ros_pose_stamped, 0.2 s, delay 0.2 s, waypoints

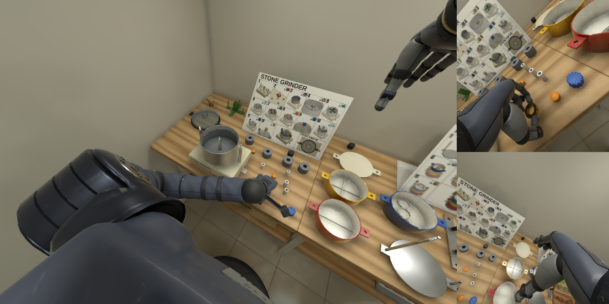R 550 2 482, 0 0 -100, 100 0 0, 96, tips 15 -12 123, 21 106 124, 4 106 125, -13 107 122, -28 104 102. L 425 120 26, 1 0 -100, -100 0 -1, 16, tips 17 -25 107, 18 -67 108, 6 -45 63, -10 -43 56, -22 -42 50. Base. Head 40 52. Camera 108 49 673, 48 40 -78, 64 -77 0
right_pose: {position: {x: 0.5497, y: 0.0025, z: 0.4821}, orientation: {x: 0.707, y: 0.707, z: 0.000, w: 0.000}}
right_gripper: {position: 0.0960}
right_thumb: {thumb_x: 0.0149, thumb_y: -0.0119, thumb_z: 0.1231}
right_index: {index_x: 0.0211, index_y: 0.1056, index_z: 0.1242}
right_middle: {middle_x: 0.0039, middle_y: 0.1062, middle_z: 0.1253}
right_ring: {ring_x: -0.0126, ring_y: 0.1067, ring_z: 0.1216}
right_little: {little_x: -0.0282, little_y: 0.1043, little_z: 0.1022}
left_pose: {position: {x: 0.4245, y: 0.1204, z: 0.0264}, orientation: {x: -0.707, y: 0.707, z: -0.001, w: 0.003}}
left_gripper: {position: 0.0160}
left_thumb: {thumb_x: 0.0171, thumb_y: -0.0251, thumb_z: 0.1068}
left_index: {index_x: 0.0176, index_y: -0.0670, index_z: 0.1080}
left_middle: {middle_x: 0.0061, middle_y: -0.0452, middle_z: 0.0625}
left_ring: {ring_x: -0.0099, ring_y: -0.0430, ring_z: 0.0556}
left_little: {little_x: -0.0219, little_y: -0.0419, little_z: 0.0505}
base: {forward: 0.0000, left: 0.0000, turn_left: 0.000}
head: {pan: 0.698, tilt: 0.900}

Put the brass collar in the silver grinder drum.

right_pose: {position: {x: 0.5496, y: 0.0022, z: 0.4816}, orientation: {x: 0.707, y: 0.707, z: 0.000, w: 0.000}}
left_pose: {position: {x: 0.4277, y: 0.1230, z: 0.0383}, orientation: {x: -0.707, y: 0.707, z: 0.000, w: 0.003}}
left_gripper: {position: 0.0005}
left_thumb: {thumb_x: 0.0170, thumb_y: -0.0276, thumb_z: 0.1048}
left_index: {index_x: 0.0183, index_y: -0.0616, index_z: 0.1062}
left_middle: {middle_x: 0.0061, middle_y: -0.0452, middle_z: 0.0624}
left_ring: {ring_x: -0.0101, ring_y: -0.0433, ring_z: 0.0555}
left_little: {little_x: -0.0215, little_y: -0.0419, little_z: 0.0504}
head: {pan: 0.685, tilt: 0.898}
